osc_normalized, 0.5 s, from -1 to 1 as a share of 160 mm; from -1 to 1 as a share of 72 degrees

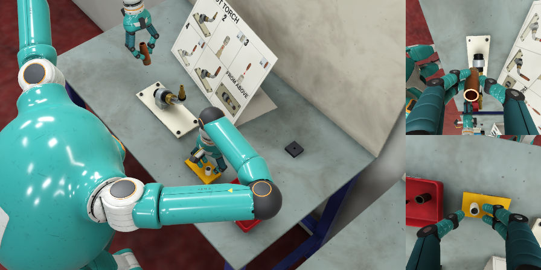R 404 -133 857, 0 0 -100, -28 96 0, 31, tips 0 -24 145, 12 24 147, -12 24 147. L 414 243 1027, 0 -26 -97, 100 0 0, 13, tips 0 16 145, 12 -12 146, -12 -16 146. Base. Camera -132 -826 2233, 35 47 -81, 82 -57 2

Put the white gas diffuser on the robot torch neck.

[-0.008, -0.005, -0.114, 0.000, 0.000, 0.000, 0.60, 0.000, 0.017, -0.003, 0.000, -0.026, -0.003, 0.000, -0.013, -0.002, 0.000, 0.000, 0.000, 0.000, 0.000, 0.000, 1.00, 0.000, 0.000, 0.000, 0.000, 0.000, 0.000, 0.000, 0.000, 0.000, 0.000, 0.000, 0.000]
